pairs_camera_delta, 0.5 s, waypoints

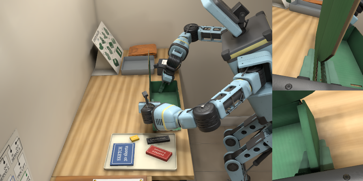R 151 -5 1900, -33 81 48, 5 -49 87, 9. L 77 59 1668, 7 -28 96, 100 -3 -8, 14. Base. Camera 970, -7 -87 -50

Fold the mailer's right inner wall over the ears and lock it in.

R: position x=+0 y=+16 z=+13 rotation rx=+0.8 ry=-0.6 rz=+0.7 grip=-9 | L: position x=-13 y=+35 z=-78 rotation rx=-1.7 ry=-1.8 rz=+8.1 | base forward=+0 left=+0 turn_left=+0.0
